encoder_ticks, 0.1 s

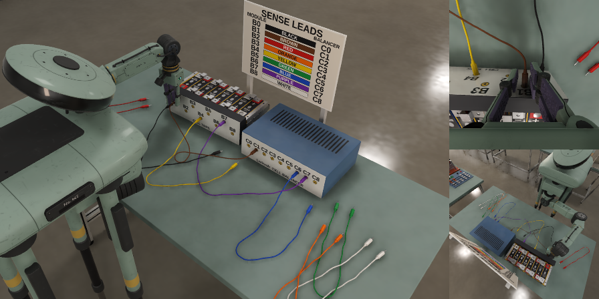R joints -75 103 80 88 -103 -100 -21, 699 272 97, 1 0 -100, -10 99 -1, 22. Torso joints 565. Base. Camera -273 -847 1138, 56 49 -67, 66 -75 0
1190,3218,2955,3048,879,910,1814,22,565,0,0,2048

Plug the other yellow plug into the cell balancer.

1196,3236,2930,3054,859,888,1793,22,565,0,0,2048
